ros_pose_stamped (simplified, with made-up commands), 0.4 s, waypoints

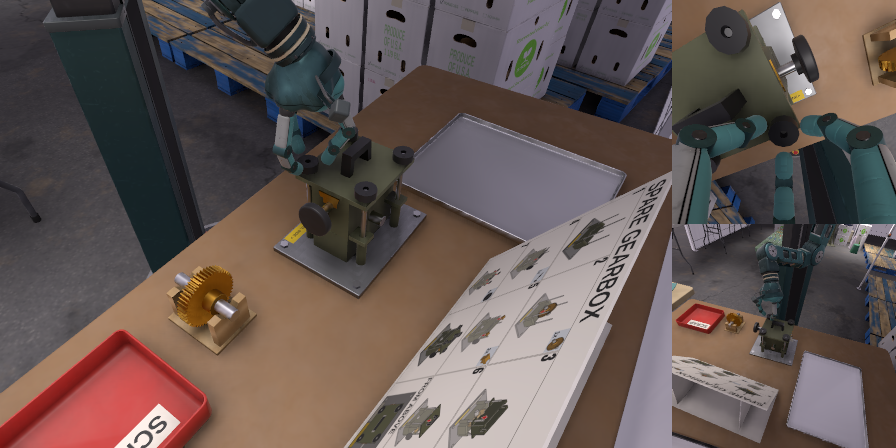R 187 -358 176, 0 1 -100, -98 21 0, 38, tips 0 -28 152, 23 13 152, -23 14 152. Base. Camera 120 -893 571, 14 69 -70, 98 -19 1
pose: {position: {x: 0.1870, y: -0.3581, z: 0.1761}, orientation: {x: -0.630, y: 0.777, z: 0.003, w: 0.002}}
gripper: {position: 0.0379}
thumb: {thumb_x: 0.0000, thumb_y: -0.0277, thumb_z: 0.1522}
index: {index_x: 0.0234, index_y: 0.0135, index_z: 0.1524}
middle: {middle_x: -0.0234, middle_y: 0.0135, middle_z: 0.1520}
base: {forward: 0.0000, left: 0.0000, turn_left: 0.000}

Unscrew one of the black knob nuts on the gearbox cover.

pose: {position: {x: 0.1870, y: -0.3577, z: 0.1729}, orientation: {x: -0.303, y: 0.953, z: 0.000, w: -0.002}}
gripper: {position: 0.0383}
thumb: {thumb_x: 0.0000, thumb_y: -0.0279, thumb_z: 0.1522}
index: {index_x: 0.0231, index_y: 0.0132, index_z: 0.1521}
middle: {middle_x: -0.0233, middle_y: 0.0133, middle_z: 0.1520}
